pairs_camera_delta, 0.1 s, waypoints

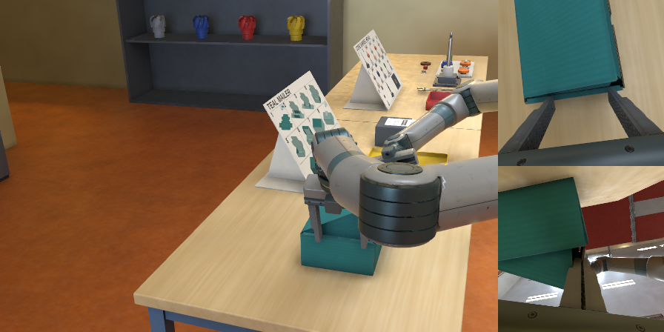R 337 46 1440, -37 37 -86, 86 -21 -46, 2. L 202 158 1266, 16 74 65, 93 9 -34, 90. Base. Camera 1511, -5 -92 -38

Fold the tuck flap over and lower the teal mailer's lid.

R: position x=-8 y=+2 z=+0 rotation rx=+0.4 ry=+0.8 rz=+0.8 grip=-2 | L: position x=+3 y=+5 z=+3 rotation rx=+0.1 ry=+0.8 rz=+0.1 grip=+1 | base forward=+0 left=+0 turn_left=+0.0
